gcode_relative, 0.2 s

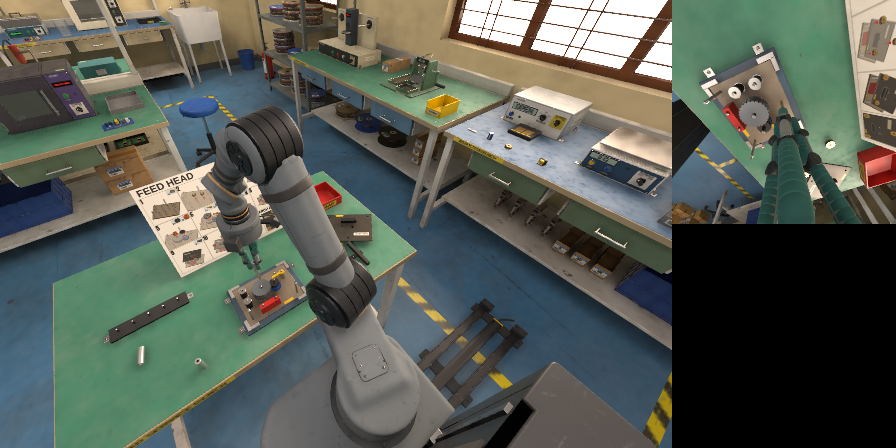R 525 42 103, 0 0 -100, 94 34 0, 13. Base. Camera 5 122 762, 56 -40 -72, -58 -81 0

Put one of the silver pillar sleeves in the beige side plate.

G91 G1 X-0.1 Y0.0 Z-4.5 A0.0 B0.0 C0.0 S7.0
